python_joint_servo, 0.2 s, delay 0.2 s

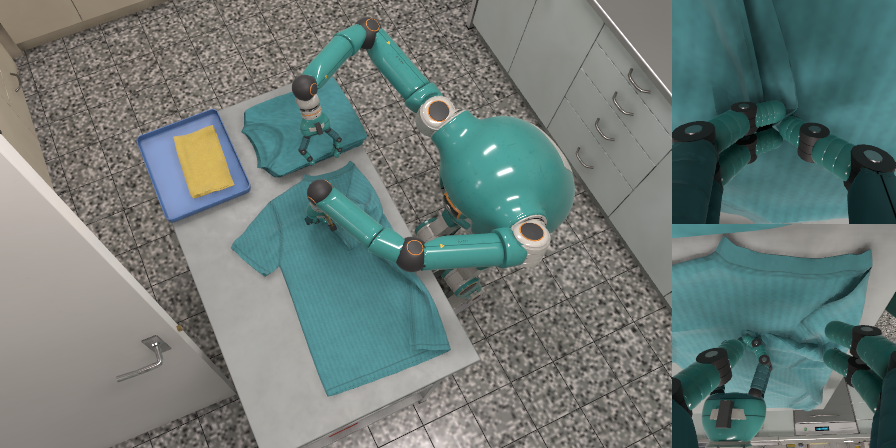R joints 115 109 -70 109 -47 83 32, 436 -309 126, 2 47 -88, -100 5 0, 60, tips 0 -39 146, 12 38 147, -12 38 147. L joints 130 13 -76 55 101 -88 -113, 519 -171 19, -4 -10 -99, 100 -5 -4, 0, tips 0 5 141, 12 -7 143, -12 -8 144. Torso joints 342. Base. Camera 844 559 1794, -18 -36 -92, -88 47 -1
right.servo_j([2.011, 1.906, -1.228, 1.908, -0.826, 1.443, 0.567])
right.gripper.move(0.060)
right.move_thumb(0.000, -0.039, 0.146)
right.move_index(0.012, 0.038, 0.147)
right.move_middle(-0.012, 0.038, 0.147)
left.servo_j([2.261, 0.228, -1.332, 0.955, 1.762, -1.533, -1.972])
left.gripper.move(0.000)
left.move_thumb(0.000, 0.005, 0.141)
left.move_index(0.012, -0.007, 0.143)
left.move_middle(-0.012, -0.008, 0.144)
torso.move(0.342)
base.move(0.000, 0.000, 0.000)

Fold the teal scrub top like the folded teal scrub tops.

left.servo_j([2.262, 0.229, -1.330, 0.959, 1.762, -1.534, -1.968])
left.move_thumb(0.000, -0.004, 0.138)
left.move_index(0.012, 0.002, 0.141)
left.move_middle(-0.012, 0.003, 0.141)
